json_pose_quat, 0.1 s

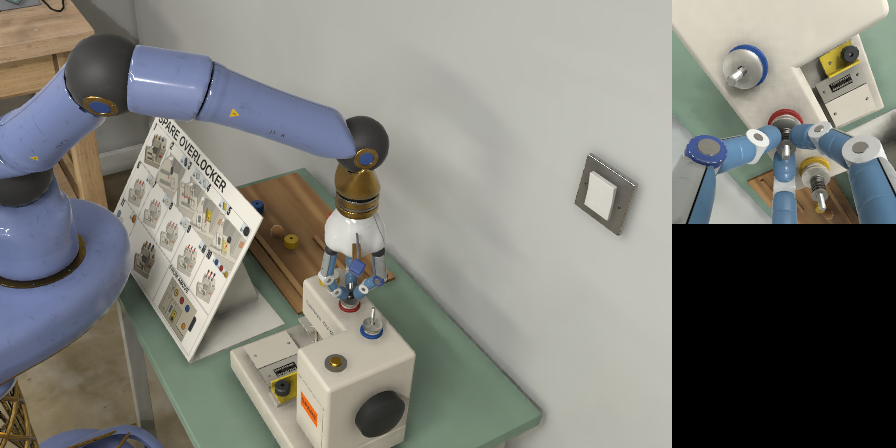R 358 -428 247, 0 0 -100, -29 96 0, 10, tips 0 -12 146, 12 7 146, -12 7 146. Base. Camera -288 -1024 1037, 57 56 -61, 72 -69 4
{"arm": {"position": [0.358, -0.428, 0.247], "rotation": [0.002, -0.145, 0.989, -0.002], "gripper": 0.010, "thumb": [0.000, -0.012, 0.146], "index": [0.012, 0.007, 0.146], "middle": [-0.012, 0.007, 0.146]}, "base": [0.000, 0.000, 0.000]}

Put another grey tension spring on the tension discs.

{"arm": {"position": [0.358, -0.428, 0.246], "gripper": 0.011, "thumb": [0.000, -0.013, 0.146], "index": [0.013, 0.008, 0.146], "middle": [-0.012, 0.008, 0.146]}}
